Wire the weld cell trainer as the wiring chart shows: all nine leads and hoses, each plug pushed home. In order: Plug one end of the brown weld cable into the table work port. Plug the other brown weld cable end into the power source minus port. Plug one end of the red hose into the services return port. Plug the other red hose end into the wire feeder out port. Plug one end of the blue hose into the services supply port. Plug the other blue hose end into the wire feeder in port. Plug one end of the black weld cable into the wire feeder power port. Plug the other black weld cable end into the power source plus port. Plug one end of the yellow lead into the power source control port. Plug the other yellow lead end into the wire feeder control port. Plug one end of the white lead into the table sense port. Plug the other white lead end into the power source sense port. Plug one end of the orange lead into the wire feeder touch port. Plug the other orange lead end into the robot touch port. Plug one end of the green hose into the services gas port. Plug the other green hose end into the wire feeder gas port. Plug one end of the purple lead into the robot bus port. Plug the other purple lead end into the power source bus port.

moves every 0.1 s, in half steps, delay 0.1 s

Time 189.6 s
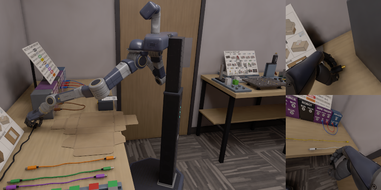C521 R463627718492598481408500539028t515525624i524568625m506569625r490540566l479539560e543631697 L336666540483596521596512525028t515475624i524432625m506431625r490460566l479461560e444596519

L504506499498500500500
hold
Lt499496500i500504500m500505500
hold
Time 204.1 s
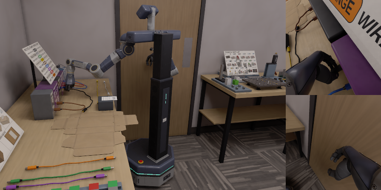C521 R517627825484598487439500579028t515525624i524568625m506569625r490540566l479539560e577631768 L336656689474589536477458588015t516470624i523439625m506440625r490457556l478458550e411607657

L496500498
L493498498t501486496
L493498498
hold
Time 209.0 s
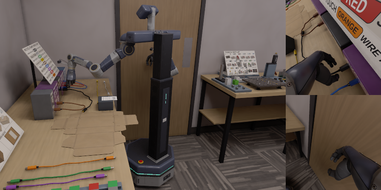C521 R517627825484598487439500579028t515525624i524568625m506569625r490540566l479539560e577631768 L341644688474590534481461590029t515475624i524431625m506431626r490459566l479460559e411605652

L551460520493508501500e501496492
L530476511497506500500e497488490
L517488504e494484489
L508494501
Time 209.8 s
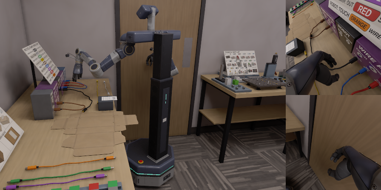C521 R517627825484598487439500579028t515525624i524568625m506569625r490540566l479539560e577631768 L353635693475592531487466593029t515475624i524431625m506431626r490460566l479461560e411603650

L486516493502494499500
L467534486506488498500
L452548480509482498500
L445556478509478498500
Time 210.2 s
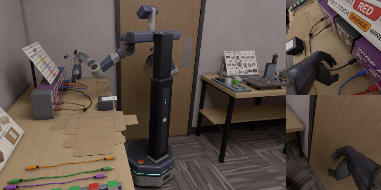C521 R517627825484598487439500579028t515525624i524568625m506569625r490540566l479539560e577631768 L350638692475592531483464592029t515475624i524431625m506431626r490460566l479461560e411604651

L449556482509480498500e490496519
L460548489507486499500e488494517
L473538499504492502500
L485532507
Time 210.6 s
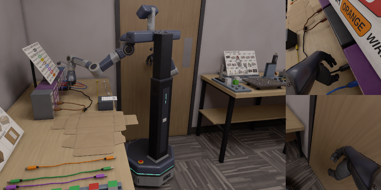C521 R517627825484598487439500579028t515525624i524568625m506569625r490540566l479539560e577631768 L338650688472590533470459586029t515475624i524431625m506431626r490460566l479461560e409604655

L491526508
L494518508
L498510504
hold
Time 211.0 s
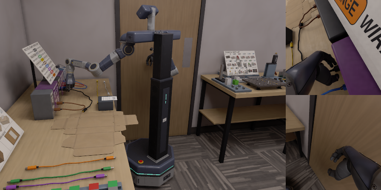C521 R517627825484598487439500579028t515525624i524568625m506569625r490540566l479539560e577631768 L335657690471590533469458585029t515475624i524431625m506431626r490460566l479461560e408604658

hold
Lt500496500i499504500m500505499
Lt500495500i499505500m500506499
Li500505500
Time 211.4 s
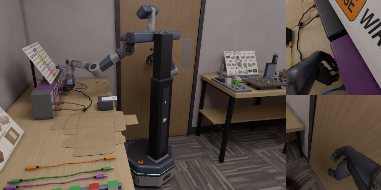C521 R517627825484598487439500579028t515525624i524568625m506569625r490540566l479539560e577631768 L335657690471590533469458585025t515473624i524434625m506434625r490460566l479461560e408605658

Lt500496500i500505500m500504500
Lt500496500i500500499m500504501
Lt500496500i500500499m500504500
Lt500498500i500499500m500505500
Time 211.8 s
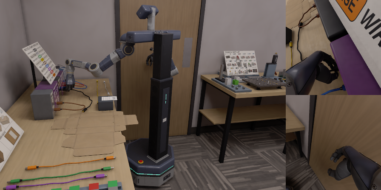C521 R517627825484598487439500579028t515525624i524568625m506569625r490540566l479539560e577631768 L335657690471590533469458585016t515469624i524436625m506439626r490460566l479461560e409605658

Lt500501500i500499500m500503500
Lt501493498i499503499m500503498l500500499
Lt501485495i499508498m499508496r500500497l500500497
Lt502479493i499510497m499510495
L502496499r500500497l501500497
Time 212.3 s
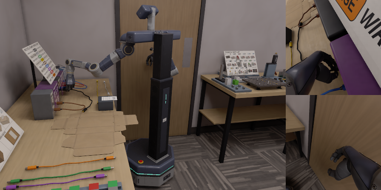C521 R517627825484598487439500579028t515525624i524568625m506569625r490540566l479539560e577631768 L335657690471590534469458585013t515467624i524436625m506441625r490460565l479461559e409605658

Lr500500497l501499497
hold
Lr500500497l500500498
Lr500500497l500500498
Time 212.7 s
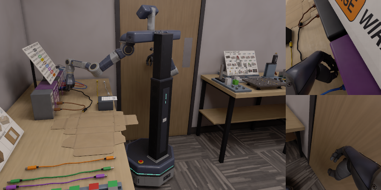C521 R517627825484598487439500579028t515525624i524568625m506569625r490540566l479539560e577631768 L335657690471590534469458585012t515466624i524436625m506441625r490460561l479460555e408605658

hold
Lt502480492i498510497m500510495r500499498l500499498
L497496497t503479492m500511495
L493494495r499499498l500499499
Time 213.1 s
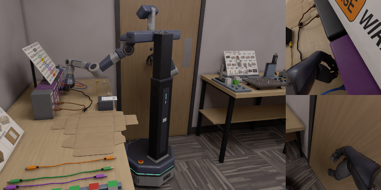C521 R517627825484598487439500579028t515525624i524568625m506569625r490540566l479539560e577631768 L335657690471590534469458585012t515466624i524436625m506441625r491460558l479460553e408605658

L489494496t503479492r499499499l500499499
L483494496
L482492497
L481492495i499511497r500498499
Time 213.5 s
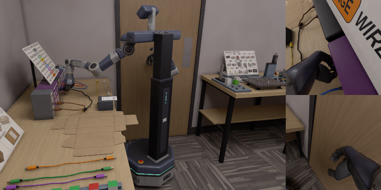C521 R518627826484598487439500579028t515525624i524568625m506569625r490540566l479539560e577631768 L334657690472590534468458585011t513465624i523436625m507441625r490458557l478459551e408604659

L479496494
L479498494
hold
L482494494
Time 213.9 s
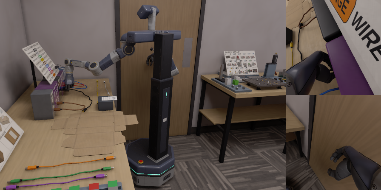C521 R518627826483598487439500579028t515525624i524568625m506569625r490540566l479539560e577631768 L334657690473590533468459585011t512464623i523436625m506441626r490457556l478459551e407603660

L489494496
L496496495
L498496494
hold
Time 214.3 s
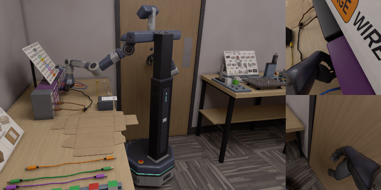C521 R517627826484598487439500579028t515525624i524568625m506569625r490540566l479539560e577631768 L334657690472590533468458585011t513464623i523436625m506441626r490457556l478459551e408604660

hold
L489492496
L483488496
L482490497
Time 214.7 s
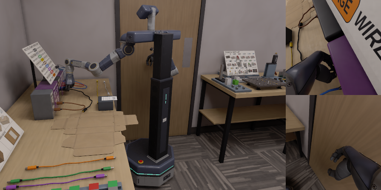C521 R517627826484598487439500579028t515525624i524568625m506569625r490540566l479539560e577631768 L334657690472590533468458585011t513464623i523436625m507441626r490457556l478459551e407604659

L483492498
L483496498
L485500497
L485500494
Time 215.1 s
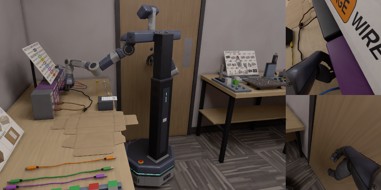C521 R518627826484598487439500579028t515525624i524568625m506569625r490540566l479539560e577631768 L334657690472590533468459585011t512464623i523435625m506440626r490457556l478459551e407603660

L485500492
hold
L487498490
L487494490
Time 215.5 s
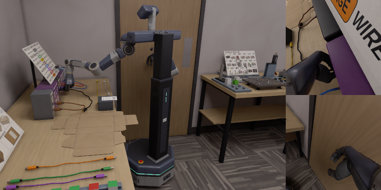C521 R518627826484598487439500579028t515525624i524568625m506569625r490540566l479539560e577631768 L334657690472590533468458585011t512464623i523436625m506441626r490457556l478459551e407603660

L485492492
L484492493
L482494494
L481494495
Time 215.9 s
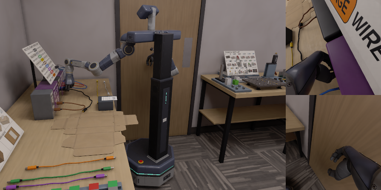C521 R518627826484598487439500579028t515525624i524568625m506569625r490540566l479539560e577631768 L334657690472590534468458585011t512464623i523436625m506441626r490457556l478459551e407603660

hold
L488494495
L496496495e503498487
L498496494
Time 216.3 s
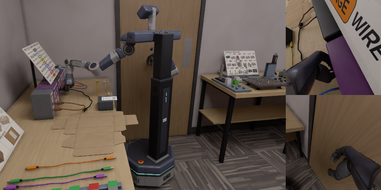C521 R518627826484598487439500579028t515525624i524568625m506569625r490540566l479539560e577631768 L334657690472590533468458585011t512464623i523436625m506440626r490457556l478459551e407604660

hold
hold
L499496496
L502496496
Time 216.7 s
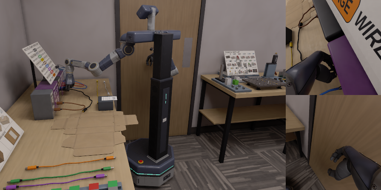C521 R517627826484598487439500579028t515525624i524568625m506569625r490540566l479539560e577631768 L334657690471590534468458585011t513464623i523436625m507441626r490457556l478459551e408604659

L502496496t503487495i499508497m499507496r500501502l500500501
Lt502500499i500501499m499498498r500501504l501502505
Lt502509501i500496500m500491500r500504507
Lt502510501m500491500r500502507l501502506
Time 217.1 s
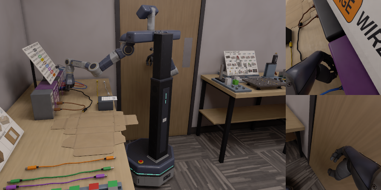C521 R517627825484598487439500579028t515525624i524568625m506569625r490540566l479539560e577631768 L334657690471590534469458585013t513466623i524435625m506440625r490458558l478459553e408604658

Lt501509501i500496501m500492501r500501505
L503498500t500504500i500499500m500497500r500499503l500500503
Lt500501500r500500502
Lm500501500
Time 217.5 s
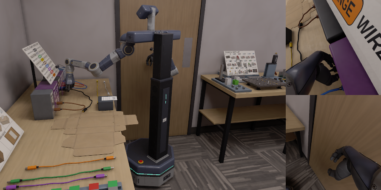C521 R517627825484598487439500579028t515525624i524568625m506569625r490540566l479539560e577631768 L334657690471590533469458585030t515476624i524431626m506430625r490460565l479461559e408604658

hold
L503496497t500499500
L506486495
L512474493
L525460492498504501500
